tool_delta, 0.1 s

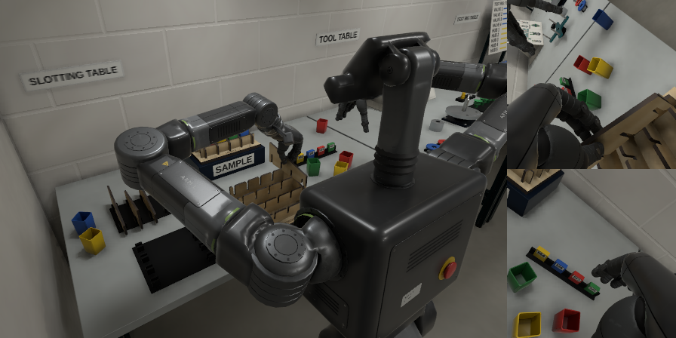R 321 430 974, 0 100 0, -54 0 84, 96, tips 15 -12 123, 21 106 124, 4 106 125, -13 107 122, -28 104 102. L 93 478 817, -7 98 19, -84 4 -53, 0, tips 15 -40 124, 24 -56 125, 6 -55 125, -10 -42 56, -22 -42 51. Base. Camera 634, -1 53 85, 100 1 0

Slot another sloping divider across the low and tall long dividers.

R501500500500500500500 L504501522501500501499t503478490i498511496m499512494r500500500l500500500 B500500500
